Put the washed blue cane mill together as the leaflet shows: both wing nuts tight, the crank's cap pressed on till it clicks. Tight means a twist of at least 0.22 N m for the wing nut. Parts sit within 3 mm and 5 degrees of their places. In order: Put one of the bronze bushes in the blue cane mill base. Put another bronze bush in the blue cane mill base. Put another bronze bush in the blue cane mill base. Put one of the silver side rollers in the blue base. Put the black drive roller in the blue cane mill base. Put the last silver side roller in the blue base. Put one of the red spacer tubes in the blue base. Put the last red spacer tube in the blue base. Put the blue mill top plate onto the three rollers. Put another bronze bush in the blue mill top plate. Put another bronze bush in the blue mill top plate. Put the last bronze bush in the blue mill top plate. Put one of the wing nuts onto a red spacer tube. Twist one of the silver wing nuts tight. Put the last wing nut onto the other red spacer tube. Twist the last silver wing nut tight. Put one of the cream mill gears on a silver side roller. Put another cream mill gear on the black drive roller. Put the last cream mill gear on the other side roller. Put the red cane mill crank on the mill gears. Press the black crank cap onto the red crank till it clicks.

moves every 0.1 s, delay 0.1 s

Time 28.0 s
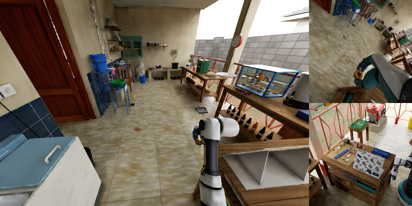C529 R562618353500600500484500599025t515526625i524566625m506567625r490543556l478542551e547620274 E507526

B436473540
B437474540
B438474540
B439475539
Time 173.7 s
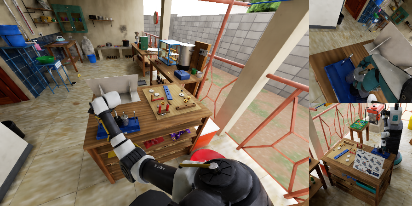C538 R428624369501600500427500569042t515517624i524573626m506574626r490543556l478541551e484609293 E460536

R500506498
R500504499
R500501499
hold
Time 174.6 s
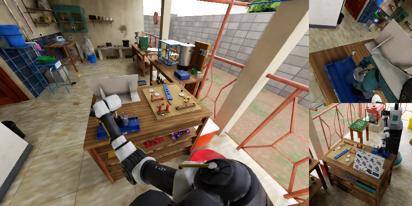C538 R428628369500600500427500569042t515517625i524574626m506574626r490543556l478541551e485611292 E460536

Rt500496500i499505500m500505500
Rt500493499i499510499m500509499r500500503l500500503
Rt500495500i500506500m500507500r500499504l500499503
Rt500498500i500503500m500503500r500498507l501498506
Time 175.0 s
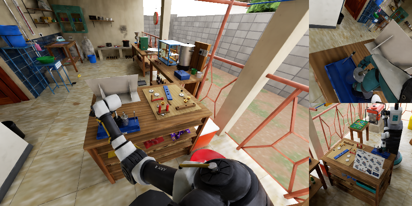C538 R428628370500600500427500569053t515512625i523580626m506579626r490543557l478541551e484611292 E460536

R500497499t500501500l500499504
R500488499t500502500r500500503l500500503
R500478499r500500502l500500502
R500471498m500500499r500500502
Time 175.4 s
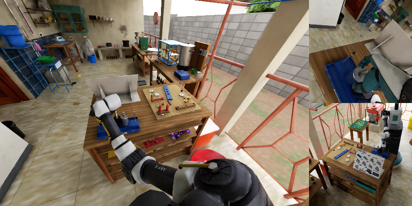C538 R428627370501600500427500569058t515510624i523583626m506582626r490541563l478540557e484610293 E460536

R500470498
R500470498l501500501
R501472499r500499501
R508478501
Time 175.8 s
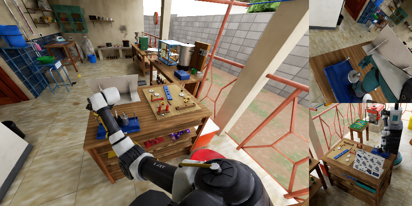C538 R428616370500600500427500569057t515511624i523583626m506582625r490541565l478540558e482606295 E460536

R517486504t500506500i500494500m500494500l500499501
R531493509t500503500i500499500m500499500
R542498513500501500500t501514498i500494499m500494499r500500498l500500499
R551501516t500504500i500495500m500495500r500501500l501500500
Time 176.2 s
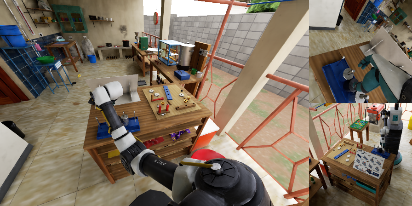C538 R434610372500600500428500569050t515514624i523579626m506579625r490540566l479539560e484606299 E460536

R553503516500501500500t500504500m500496500r500500501
R553504517500501500500t499501501i500496500m500496501r500500501l500500501
R553506518t500502500i500498500m500499500
R552507521500501500500t501515497i499492498m500493498r500500498l500500498
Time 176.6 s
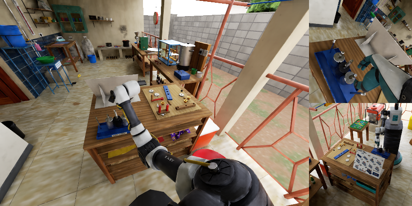C538 R454612378500600500429500570040t515520624i523574625m506575625r490540566l479539560e501612307 E460536

R551507523t500501500i500498500m500498500r500501500l501500500
R550508525t500508499i500496500m500496500r500500499l500500499
R549508526500499501500t499494501i501502501m500501501r500500501l500500501
R548508527500498501500
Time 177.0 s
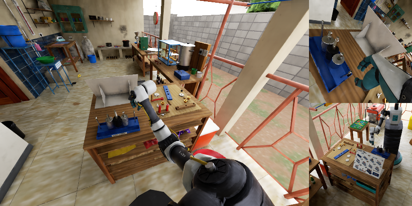C538 R475616388500600500429500570029t515527624i523570625m506571625r490540565l479539559e525612314 E460536

R549508527500497500500
R548508527
R548508528500498500500
R546507528500498500500
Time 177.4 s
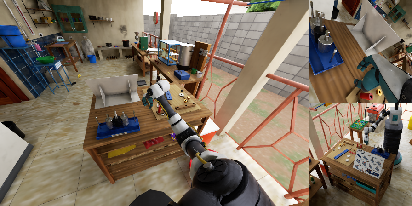C538 R494620399500600500427500568033t515523624i524571625m506571625r490540566l479539560e545606319 E460536

R544507526501498500500
R536505521501498500500
R527503515
R514501508
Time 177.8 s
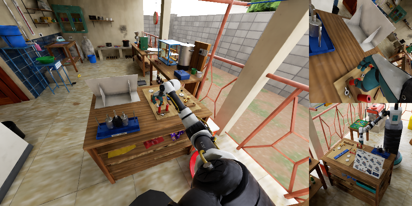C538 R511623409500600500425500566034t515523624i524571625m506571625r490540566l479539560e555598322 E460536

hold
R500498499
hold
hold
R500504498500499500500
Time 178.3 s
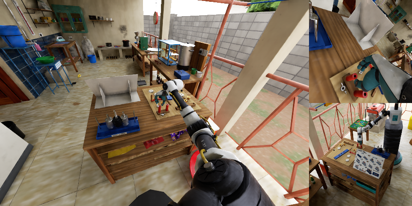C538 R515624412500600500425500566034t515523624i524571625m506571625r490540566l479539560e556596323 E460536

R500510497
R500514497
R500513498
R500512498
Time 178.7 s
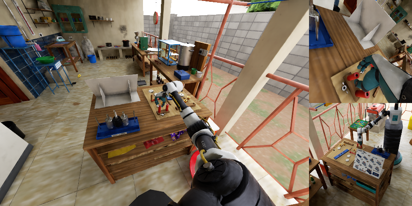C538 R515628411500600500424500565034t515523624i524571625m506571625r490540566l479539560e556597322 E460536

R500511498
R500506498
hold
hold
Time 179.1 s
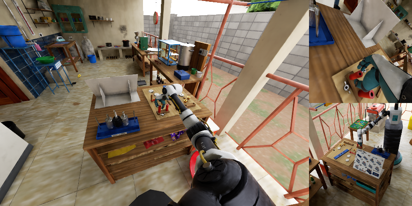C538 R515633411500600500424500565034t515523624i524571625m506571625r490540566l479539560e555599321 E460536

Rt500504500i500495500m500496500
hold
Rt500504500i500495500m500496500
R500498499t500503500i500495500m500496500
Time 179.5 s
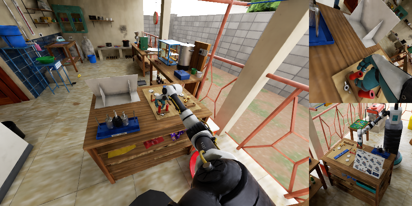C538 R515633411500600500424500565027t515526624i524567625m506568625r490540566l479539560e555599321 E460536

Rt500503500i500495500m500496500
Rt500503500i500495500m500496500
Rt500503500i500495500m500496500
Rt500503500i500495500m500496500
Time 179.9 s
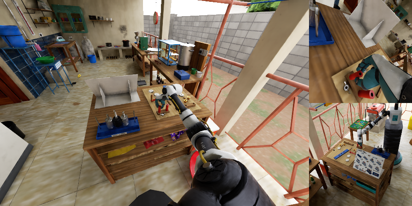C538 R515633411500600500424500565019t515529624i524561626m506563625r490540566l479539560e555599321 E460536

Rt500499500i500499499m500496500
Ri499500499m500496500
Rt500504499i499497499m500500499
Rt501511498i499494499m500499499r500500498l500500498
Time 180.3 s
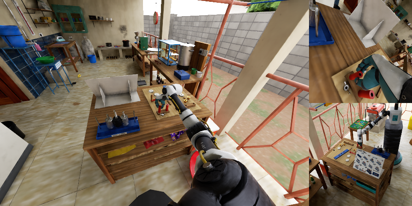C538 R515633412500600500424500565018t515528624i524560625m506559625r490540566l479539560e555599321 E460536

Rt501513498i499493499m500498499r500500497l501500497
Rt501510497
R500493498t501510497i499493498m500495498r500500497l501501497
R500484498i499492497r500500497
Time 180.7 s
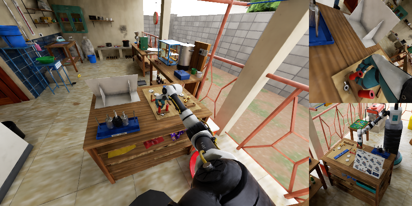C538 R515633411500600500424500565015t515531624i524559626m506560625r490540563l479539557e555599322 E460536

R497475497t502511497l500500498
R491472493501499500500t502512497i498492497r500500497l500500498
R482470487500498500500t503513496i498492497m500495498l500500498
R473469480500497500500t503514496i498491497r500501497l500501498
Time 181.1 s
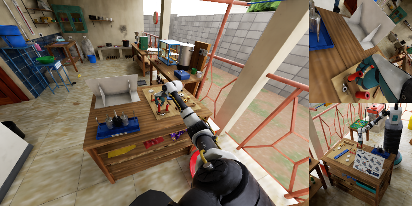C538 R513625410500600500424500564014t514531624i524558625m506560625r490540560l479540554e556597322 E460536

R466468476500495500500l500501498
R462470474500494499500r500501498
R461469474500494499500m499495498r500501499l500501499
R460470473500494500500
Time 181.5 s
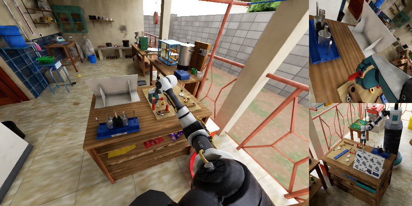C538 R500613401501600500419500559014t515531624i525558626m507559625r490541557l478541552e551599323 E460536

R461471473500495500500
R461472473500495500500r499501499l500501499
R461472473500495500500
R461473473499495500500
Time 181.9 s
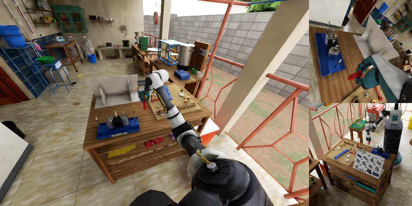C538 R484603391501600501416500554013t515531624i525559626m506559625r490542556l478542551e538601324 E460536

R463476475499496500500
R469481479500497500500
R477490484500497500500
R487500490
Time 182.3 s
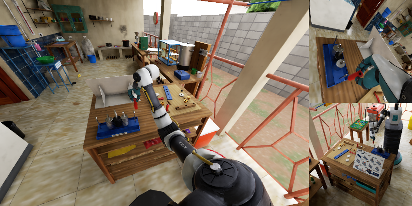C538 R471595383500600500413500549013t515531624i525559626m506559625r490542556l478542551e521601323 E460536

R494504495
Rt503514496i497490496m500496498r500501500
R499499498
hold
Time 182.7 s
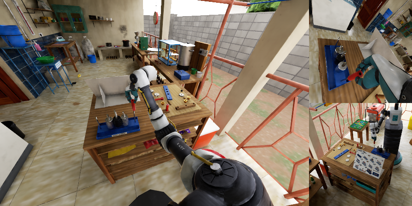C538 R468596381501600500412500548013t515531624i524558625m506559624r490543556l478542551e517603321 E460536

hold
R500501498500500501500
R501504497500500502500
R501507497500500502500m500497499
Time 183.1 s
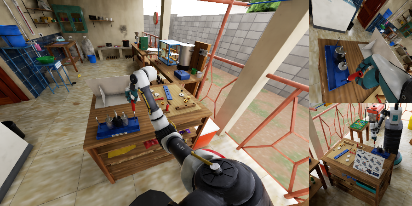C538 R468597381500600500412500548013t515531624i524559625m506559624r490543556l478542551e517603321 E460536

R500507498
R500512499
R500517499
R500525499
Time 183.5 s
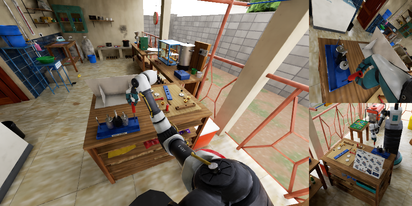C538 R468602381498600500412499548013t515531624i524559625m506559625r490543556l478542551e520606320 E460536

R500530498
R499534498
R499533498
R500532499
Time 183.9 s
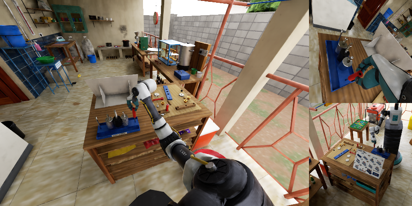C538 R468615381498600500412499548013t515531624i524559625m506559625r490543556l478542551e523611315 E460536

R500529498
R500523498
R500516498
R500508498
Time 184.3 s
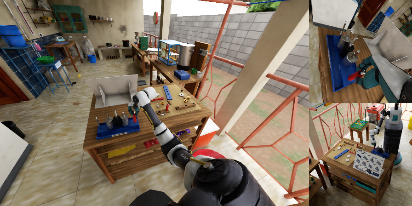C538 R468626381498600500412499548013t515531624i524559625m506559625r490543556l478542551e525616311 E460536

hold
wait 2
Rt502507498i499494498m500498499
Rt501500500i500499500m500499500
Rt500498500i500502500m500502500
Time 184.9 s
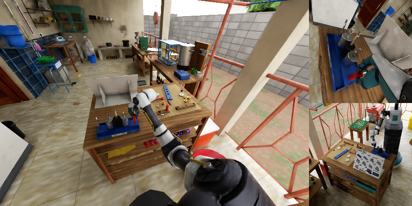C538 R468628381498600500412499548014t514531624i524559626m506559625r490543556l478542551e526616310 E460536

Rt500496500i500504500m500504500
Rt500493500i500510500m500509500r500499502l500499501
Rt500495500i500510499m500509500r500500504l501497503
Rt501498500i499506499r500499504l501498506
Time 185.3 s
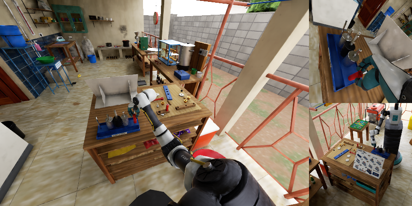C538 R468628381498600500412499548026t514525624i524566626m506566625r490542557l478542551e526616310 E460536

Ri499501500m501502500r500497504l501499504
R499494499r500498504l500500502
R499485499r500498504l500500502
R500477499r500500502
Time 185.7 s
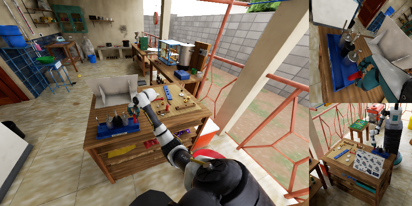C538 R468627381498600500412499548030t515525624i523569625m507569625r490540562l478540556e526616310 E460536

R500474499r500500502
R500474499r500500502l500500502
R500474499r500500502
R504477501
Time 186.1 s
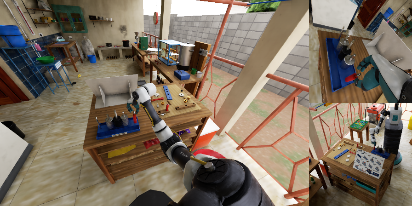C538 R468618381498600500412498548030t515525624i523569626m507569625r490540565l478540558e524613313 E460536

R510483505
R520490511t500498500i500502500m500502500l501499501
R532495519
R541499524
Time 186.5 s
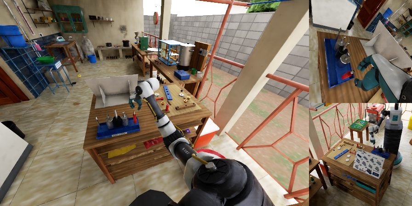C538 R474612384498600500412499548032t515524624i523570626m507570625r490540566l478539560e528610317 E460536

R546501527t500499500
R547504527500499500500
R547505527
R547506527501498499500
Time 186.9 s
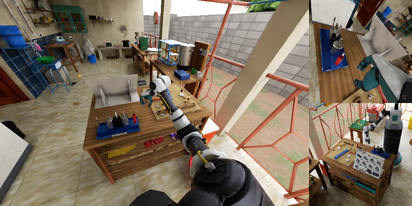C538 R491614395499600500412499547034t515523624i523571626m507571625r490540566l479539560e544602322 E460536

R548508526501498499500
R548510526
R547511525500498500500
R547511524
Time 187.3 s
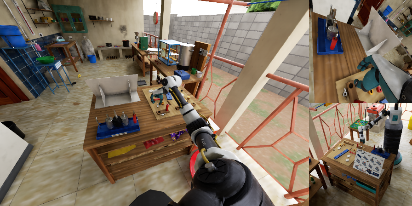C538 R510618406499600500411499545034t515523624i523571626m507571625r490540566l479539560e555595324 E460536

R545511523
R540509520501499499500
R531507515
R520503508
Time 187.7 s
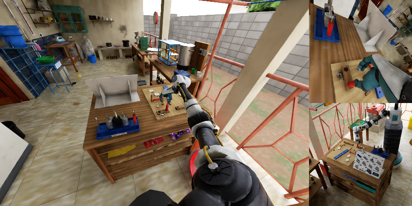C538 R527623415499600500410499543034t515523624i523571626m507571625r490540566l479539560e555588328 E460536

R509500502
hold
R500498498
hold
hold
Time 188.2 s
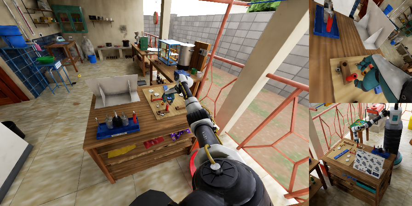C538 R531624417500600500410500543034t515523624i523571626m507571625r490540566l479539560e554585330 E460536

R500503497
R500509497
R500514497500501500500
R500514497
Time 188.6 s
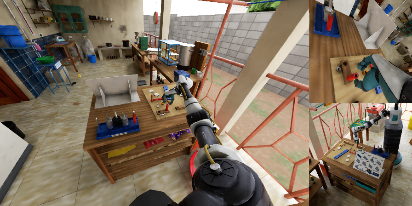C538 R531627417500600500410500543034t515523624i523571626m507571625r490540566l479539560e554585330 E460536

R500513497
R500511498
R500506498
R500501498
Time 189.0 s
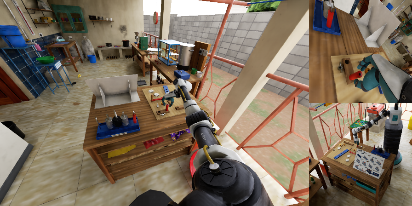C538 R531633417500600500410500544034t515523624i523571626m507571625r490540566l479539560e553587329 E460536

hold
Rt500504500i500495500m500496500
hold
Rt500504500i500494500m500496500
Rt500504500i500494500m500496500
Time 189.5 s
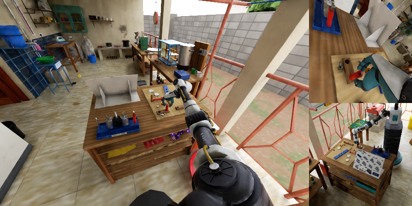C538 R532633417500600500410500544028t515525624i523567626m507569625r490540566l479539560e553587329 E460536

Ri500494500m500496500
Rt500503500i500494499m500496500
Rt500504500i500494499m500496500
Rt500499500i500499500m500496500
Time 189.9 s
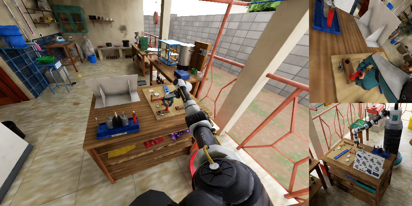C538 R531633417500600500410500544020t515528624i523561626m507564625r490540566l479539560e553587329 E460536

Rm500496500
Rm500496500
Rm500495500
Rt500503500i500498500m500499500
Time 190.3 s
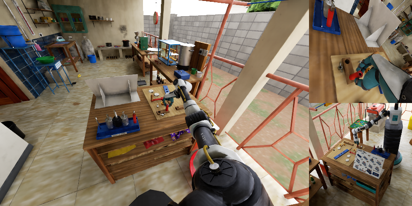C538 R531633417500600500410500544018t515527624i524560626m507560625r490540566l479539560e553587329 E460536

Rt500509499i500496499m499499499r500501498l500500498
Rr500500497
Rt500508498i499496498m500497498l501500497
Rt501508498i499495498m500496498r500500497l501501497
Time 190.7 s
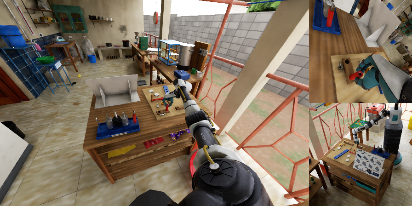C538 R531633417500600500410500544016t515529625i524560626m506559625r490540565l479539558e553587329 E460536

R500498497t501509497i499494498m500495498r500500497
Rr500500497l501500498
Rr500500497l500500498
Rl500500498
Rr500501497l500500498
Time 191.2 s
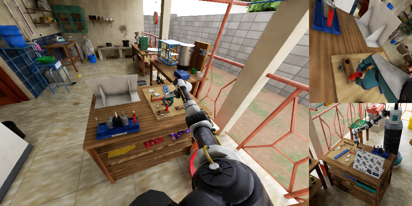C538 R531633417500600500410500544015t515529624i524559625m506559625r490540560l479540554e553587329 E460536

hold
R500492497r500501498l500501498
R500483497
R495476496
R486475493500498500500r499501499l500501499
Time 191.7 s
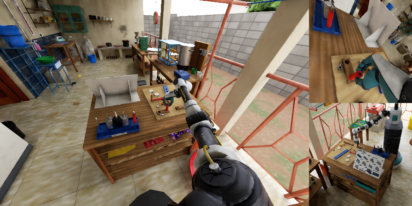C538 R532631417500600500410500544015t515529624i524559625m506559625r490541557l479540552e554587329 E460536

R474477489500497500500t502511497i498494498
R462477485500496500500t502512497i498493498m500495498r500501499
R454476483500496500500t502513496i498492497m500494497r500502499
R451476482500496500500
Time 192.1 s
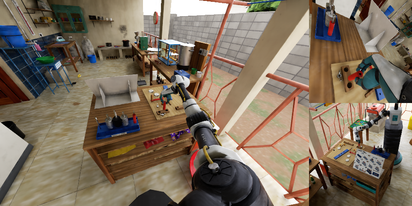C538 R522622414500600500409500541015t515530624i523559625m506559625r490542556l478541551e553588328 E460536

R450476481500495500500
R449477481500495500500m499495498
R449477481500495500500
R449478481500495500500
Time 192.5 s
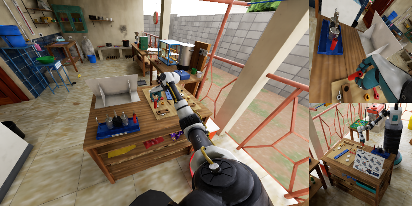C538 R503614407500600500406500535014t516530624i523559625m507558624r490543556l478541551e545592329 E460536

R449477481500495500500
R449478481500495500500
R448478481500495500500
R448478481500495500500
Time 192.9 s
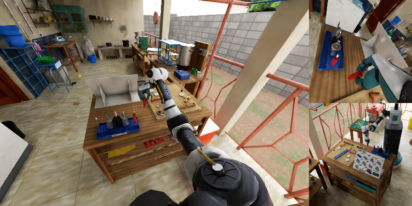C538 R483606401500600500404500529014t516530624i523559625m506558624r490543556l478541551e529593329 E460536

R449479480500495500500t500513496
R450480479500494500500
R450483476500493500500
R450487474500493501500
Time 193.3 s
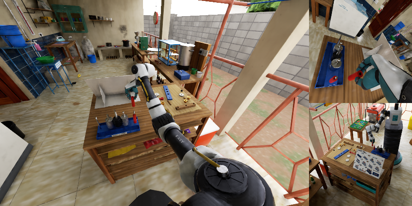C538 R463599393501600500402501522014t515530624i523559625m506558625r490543556l478541551e511591327 E460536

R451491471500493500500
R451492470501493500500
R451492469501494500500
R451493469500494500500
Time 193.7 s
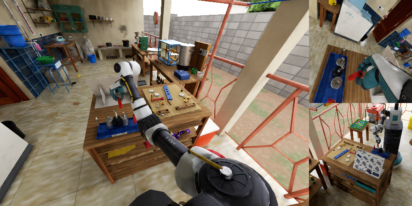C538 R443595383500600500401500512014t515530624i523559625m506558625r490543556l478541551e495588322 E460536

R451493469500494500500
R451495469500494500500
R455496472500494501500
R460499475500495501500
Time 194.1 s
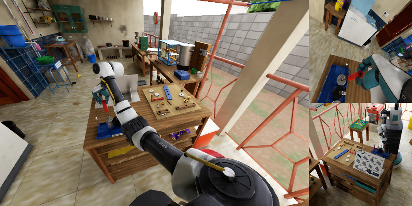C538 R424594372501600500400501504014t515530624i523559625m506558625r490543556l478541551e482584315 E460536

R471502481501497500500
R483507487501498500500
R493507494
R498504497
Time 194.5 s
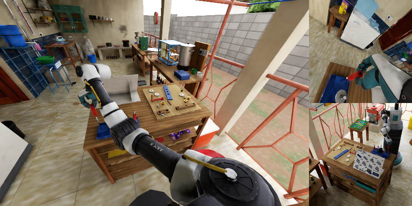C538 R411595365500600501400500499014t515530624i523559625m506558625r490543556l478541551e475582309 E460536

hold
hold
R500500499499500501500
R501503499498500502500
